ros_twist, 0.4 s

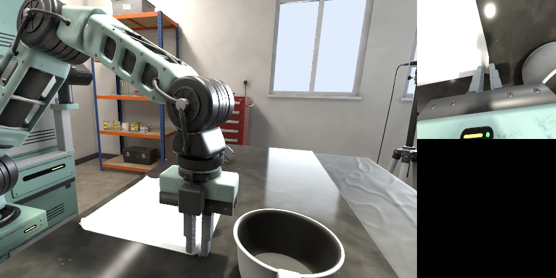R 745 -121 13, -1 0 -100, 100 0 -1, 14. Camera 840 -418 253, -26 94 -21, 96 27 2

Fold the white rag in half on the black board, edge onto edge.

twist: {linear: {x: -0.014, y: 0.000, z: -0.002}, angular: {x: 0.00, y: 0.00, z: -0.01}}
gripper: {position: 0.000}
